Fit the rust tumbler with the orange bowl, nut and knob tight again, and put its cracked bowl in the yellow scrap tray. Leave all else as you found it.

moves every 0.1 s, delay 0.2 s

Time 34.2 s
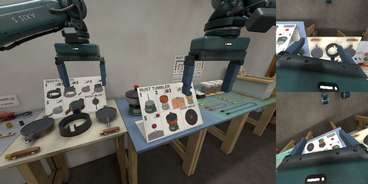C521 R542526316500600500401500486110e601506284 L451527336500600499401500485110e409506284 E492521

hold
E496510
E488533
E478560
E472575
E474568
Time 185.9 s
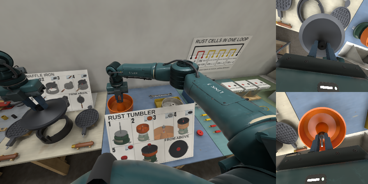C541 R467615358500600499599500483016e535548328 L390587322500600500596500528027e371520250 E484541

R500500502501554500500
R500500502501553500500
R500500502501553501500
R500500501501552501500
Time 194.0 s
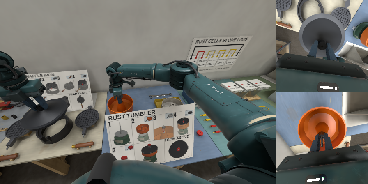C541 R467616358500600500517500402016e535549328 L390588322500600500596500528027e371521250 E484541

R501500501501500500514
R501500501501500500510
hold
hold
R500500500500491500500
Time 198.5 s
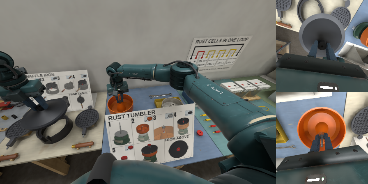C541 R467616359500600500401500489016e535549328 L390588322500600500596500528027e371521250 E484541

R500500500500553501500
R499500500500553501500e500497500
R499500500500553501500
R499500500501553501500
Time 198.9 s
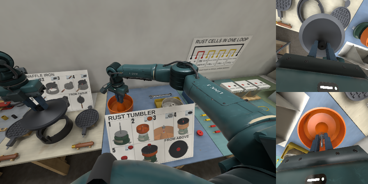C541 R468616358500600500430501572016e535549328 L390588322500600500596500528027e371521250 E484541

R499500500501554501500
R499500500501553501500
R499500501501553501500
R499500501501553501500
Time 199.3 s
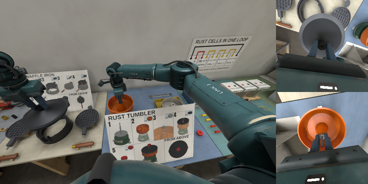C541 R468616358501600500504500600016e535549328 L390588322500600500596500528027e371521250 E484541

R499500501501553501500
R499500501501553501500
R499500501501553501500
R499500502501552501500
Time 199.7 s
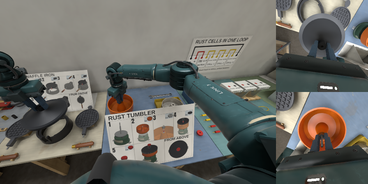C541 R468616358501600499567500574016e535549328 L390588322500600500596500528027e371521250 E484541

R499500502501541501500
R499500502501528501500
R499500502501521501500
R500500502501519500500
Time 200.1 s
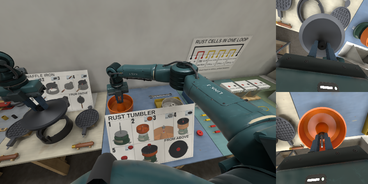C541 R467616358500600499599500511016e535549328 L390588322500600500596500528027e371521250 E484541

R500500502501519500500
R500500502501519501500
R500500502501518500500
R500500502501518500500
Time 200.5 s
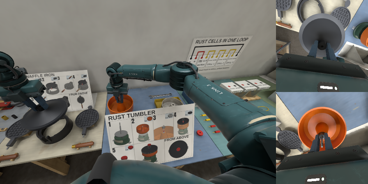C541 R467616358500600499599500485016e535549328 L390588322500600500596500528027e371521250 E484541

R500500502501519500500
R500500502501519500500
R500500502501515500500
R500500500500496500500
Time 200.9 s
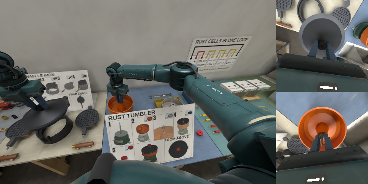C541 R467616358500600500590500456016e535550328 L390588322500600500596500528027e371521250 E484541

hold
hold
hold
hold
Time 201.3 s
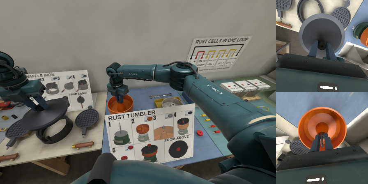C541 R467616358500600500591500458016e535550328 L390588322500600500596500528027e371521250 E484541

R500500500500507500500
R500500500500515500500
R500500500500519500500
R500500500500518500500
R500500500500512500500
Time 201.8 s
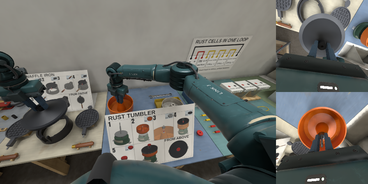C541 R467616358500600500585499447016e535550328 L390588322500600500596500528027e371521250 E484541

hold
hold
R500500500500501500533
hold
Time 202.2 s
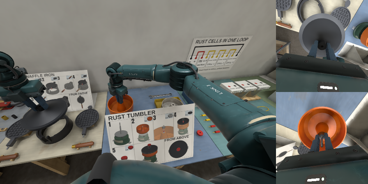C541 R467616358500600500577499436017e535550328 L390588322500600500596500528027e371521250 E484541

hold
hold
hold
hold
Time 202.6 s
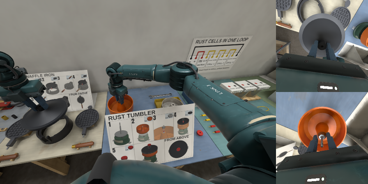C541 R467616358500600500577499436039e535550328 L390588322500600500596500528027e371521250 E484541

hold
hold
R500487500
R500472500
R500462500
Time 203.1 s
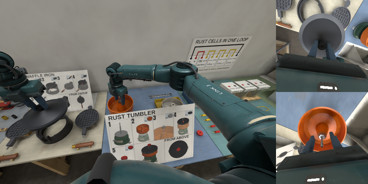C541 R467614358500600499576499436050e535549328 L390588322500600500596500528027e371521250 E484541

R501458500 L502500501
R503456499 L511500505
R507457498 L522499510
R520467495500496501500 L534499516
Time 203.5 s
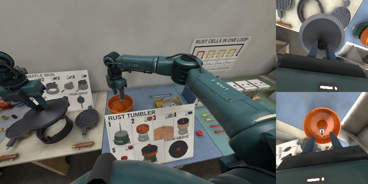C541 R468599358500600500576500436050e537540329 L391588323500600500596500528027e372520252 E484541

R534478492500492501500 L543500520
R546490489500491500500 L547500522
R552498488499490499500 L547499522e526494532
R554501487499489499500 L546499521e528495531
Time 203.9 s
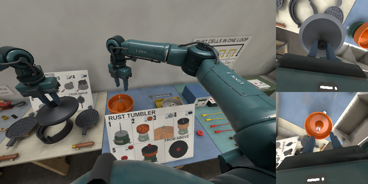C541 R481586355500600501582501443050e552535329 L409588331500600500596500528027e379519264 E484541

R554501487500489500500 L545500521e529498530
R554500486500489500500 L546500521e531500529
R554501486499489500500 L546499522e534501528
R554501487499489499500 L546500522e536503527
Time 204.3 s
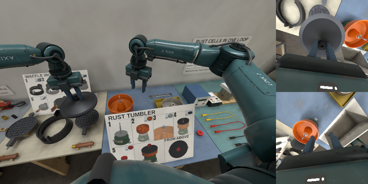C541 R502586350499600501589501455050e576535324 L426588340500600500596500528027e393518277 E484541

R554501487499489499500 L546500521e538504525
R553501487499489500500 L545500521
R553500487500489500500 L545500521
R554500486500489499500 L544501521
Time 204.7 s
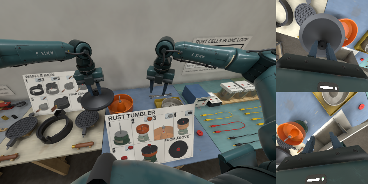C541 R526586344500600500596500471050e597537313 L447588349500600500596500528027e410520288 E484541

R553501486499489499500 L539505518500500500500
R553501487499490500500 L528513513
R553500487500490500500 L515521507
R553500487500489499500 L505524503
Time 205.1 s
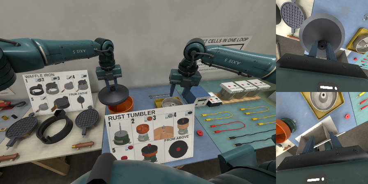C541 R549586339500600500599500487050e614540295 L465590358500600500596500528027e427525295 E484541

R553500487500489499500 L501521501
R554500487500489500500 L500512500
R552502487500489500500 L500504500
R546509489499490499500
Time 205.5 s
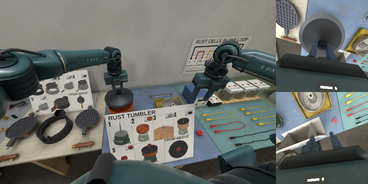C541 R576586332499600500600501506050e624542275 L467600359500600500596500528027e429530296 E484541

R538519491499492499500e505506471 Le500500500
R524534494500495500500
R510547498
R503553499500500499500
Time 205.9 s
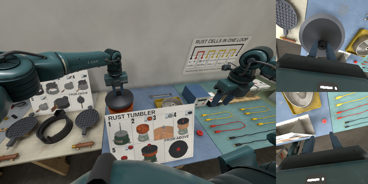C541 R591592329500600500599500517050e627544261 L467600359500600500596500528027e429530296 E484541

R500554500
R500554501
R500555501
R500554500
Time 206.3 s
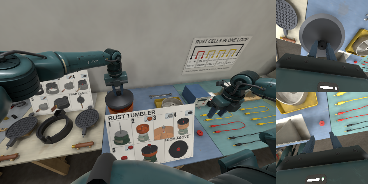C541 R593618328500600499598500518050e626543264 L467600359500600500596500528027e429530296 E484541

R500551500
R500538500
R500525500
R499514500
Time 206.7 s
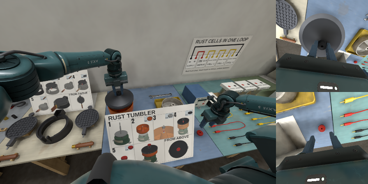C541 R593638328500600499598500517050e624544273 L467600359500600500596500528027e429530296 E484541

R500508500
hold
hold
hold
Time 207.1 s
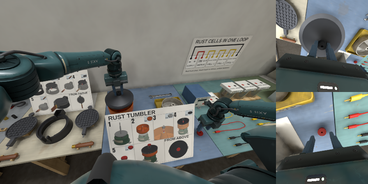C541 R593644328500600500598500517050e624545275 L467600359500600500596500528027e429530296 E484541

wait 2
L500501500
L500503500
L500505500
L500505500
L500505500
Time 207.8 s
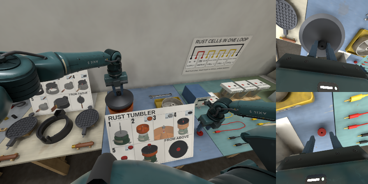C541 R593644328500600500598500517050e624545275 L467601359500600500596500528027e429531296 E484541

L500506500
L500506500
L500505500
L500505500
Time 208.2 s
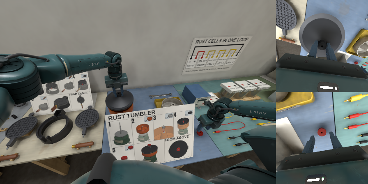C541 R593644328500600500598500517050e624545275 L467604359500600500596500528027e429532297 E484541

L500505500
L500505500
L500505500
L500505500
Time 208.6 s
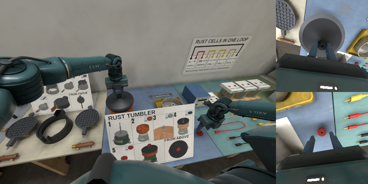C541 R593644328500600500598500517050e624545275 L467606359500600500596500528027e429534297 E484541

L500506500
L500506500
L500505500
L500505500
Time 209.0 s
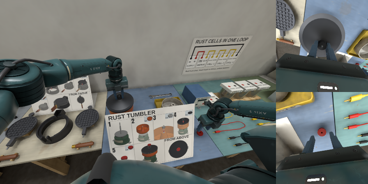C541 R593644328500600500598500517050e624545275 L467608359500600500596500528027e429535297 E484541

L500505500
L500504500
hold
L500500501
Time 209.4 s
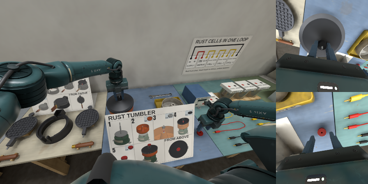C541 R593644328500600500598500517050e624545275 L467610359500600500596500528027e429536297 E484541

L500500500
hold
hold
hold
hold
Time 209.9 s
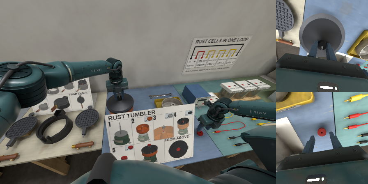C541 R593644328500600500598500517050e624545275 L467610359500600500596500528027e429536297 E484541

L500500500500500500523
hold
hold
hold
hold
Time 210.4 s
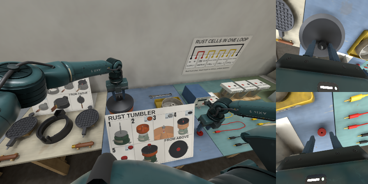C541 R593644328500600500598500517050e624545275 L467610359500600500596500528050e429536297 E484541

hold
R499510500 L500488500
R499520499 L500475499
R500524499 L497464498
R500522500 L491462496
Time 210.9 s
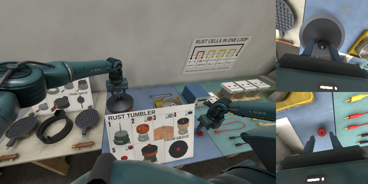C541 R593648328500600500598500517050e623546278 L467604359500600500596500528050e429533297 E484541

R500516500 L478472490
R500511500 L466485484
L457493480
R500501500 L454496479
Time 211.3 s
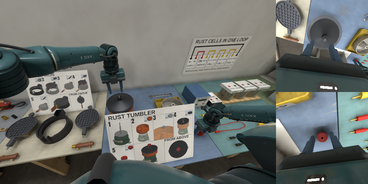C541 R592656328500600500598500517050e621548282 L458592355500600500596500528050e418524293 E484541

L453497478
L453498478
L452498478e464494474
L452498478e466495472
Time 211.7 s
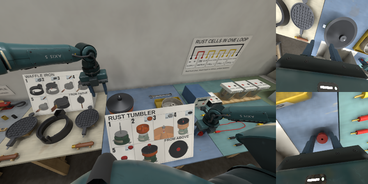C541 R592656328500600500598500517050e621548282 L440591346500600501596500528050e399521283 E484541

L453498478e468497471
L453498478
L453498478
L453498478
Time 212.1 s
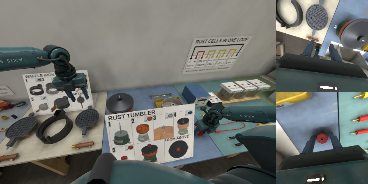C541 R593656328500600500598500517050e621548282 L420590337500600500596500528050e384519269 E484541

L453497479
L456498480
L466499484
L478499490
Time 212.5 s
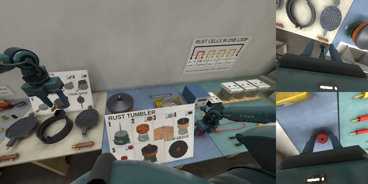C541 R593656328500600500598500517050e621548282 L397589326500600500596500528050e374521255 E484541

L488499495
L494499497e499497496
L497500499
hold
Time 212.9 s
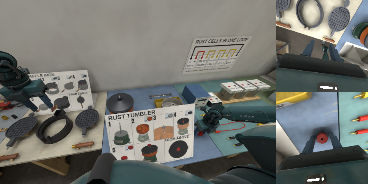C541 R593656328500600500598500517050e621548282 L390589322500600500596500528050e371522251 E484541

hold
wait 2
R500500500500500500460
R500500500500500500460
R500500500500500500460
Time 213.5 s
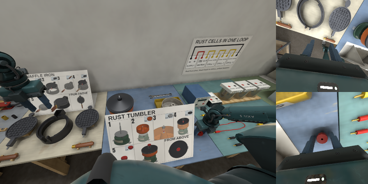C541 R593656328500600500598500517050e621548282 L390589323500600500596500528050e371522251 E484541

R500500500500500500460
hold
hold
R500493500
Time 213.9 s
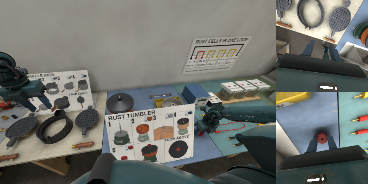C541 R593656328500600500598500517031e621548282 L390589323500600500596500528050e371522251 E484541

R500480500
R500466499
R499455499
R499448500
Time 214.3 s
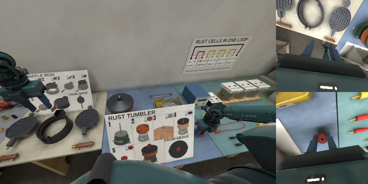C541 R593648328500600500599500517031e623546277 L390589323500600500596500528050e371522251 E484541

R500446500
R500446499
R500446500e505498480
R499446500e503502484
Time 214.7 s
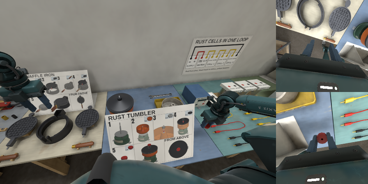C541 R592625328500600500598500517031e626542266 L390589323500600500596500528050e371522251 E484541

R499446500
R499447500
R497448501
R488455503500492500500
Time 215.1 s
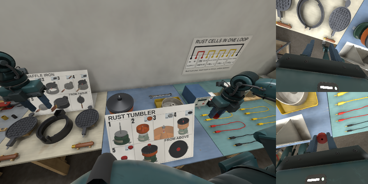C541 R592603328500600500598500517031e627542261 L390589323500600500596500528050e371522251 E484541

R475468506500478500500
R462481510499465500500
R452492513499457500500
R448498514500454500500
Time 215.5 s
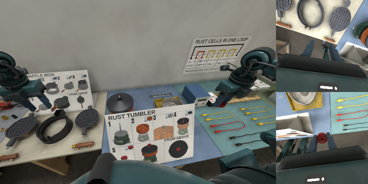C541 R582586330500600500589500546031e625541269 L390589323500600500596500528050e371522251 E484541

R447500513500454500500
R448500513500455500500e479497545 Le500499500
R448500514500455500500e475495544
R447500514501454500500
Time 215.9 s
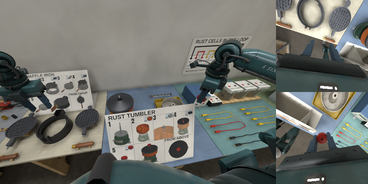C541 R562585335501600499546500589031e617541290 L390589323500600500596500528050e371521251 E484541

R447500513500454500500
R447500513500454501500
R448500513500454501500
R449500513500454500500
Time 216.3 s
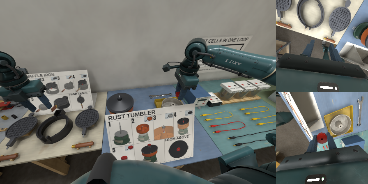C541 R536585342500600500469500595031e603540309 L390589323500600500596500528050e371521251 E484541

R448500513500454500500e457496529
R447500513501454500500
R447499513501454500500
R448500513500454500500
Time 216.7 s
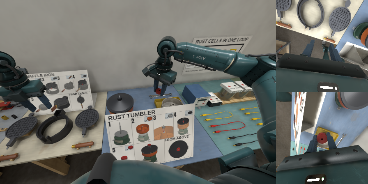C541 R516586347501600499420501560031e583539322 L390589323500600500596500528050e371521251 E484541

R448500514500454500500
R448500514500454501500
R448499513500454501500
R450502513501454500500
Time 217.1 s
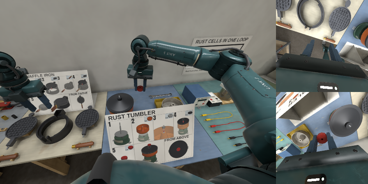C541 R489586353500600499401500485031e560539329 L390589323500600500596500528050e371521251 E484541

R454508512501454500500
R464516510501464500500
R479524507501483500500
R492527504
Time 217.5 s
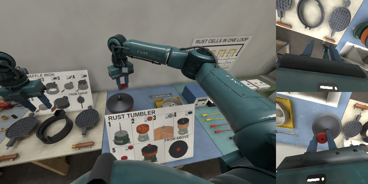C541 R471588357501600499427500432031e539540329 L390589323500600500596500528050e371521251 E484541

R498523502500500501500
R500516501
R501510501
R501506500
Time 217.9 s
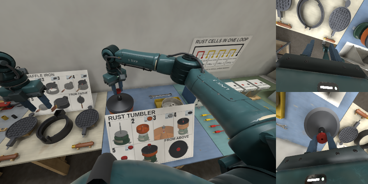C541 R467599358500600500433500426031e536545328 L390589323500600500596500528050e371521251 E484541

hold
hold
hold
R501500500
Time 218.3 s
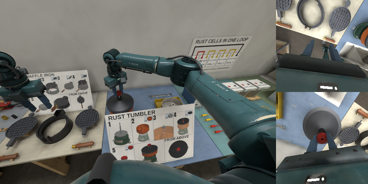C541 R467600358500600500433500426031e537546328 L390589323500600500596500528050e371522251 E484541

R502501499
R501503499
R500505500
R500505500
R500504500
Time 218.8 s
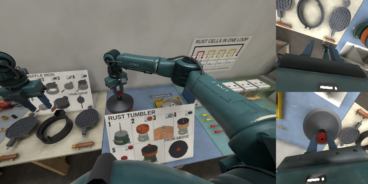C541 R468602358500600500433500426031e537546329 L390589323500600500596500528050e371522251 E484541

R500504500
R500505500
R500505500
R500505500
